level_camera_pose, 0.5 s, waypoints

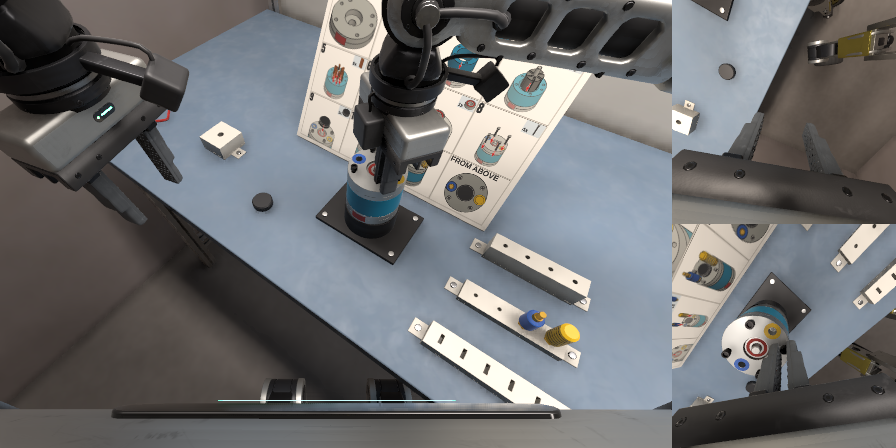R 65 301 263, 0 100 0, 32 0 -95, 9. L -199 253 204, 0 100 0, -36 0 -93, 50. Base. Head 0 57. Camera 447, 0 84 54, 100 0 0
R516575316500600500532500405009 L450563301500600500464500407050 B500500500 E500500

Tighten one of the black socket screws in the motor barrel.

R516575316500600500532500405017
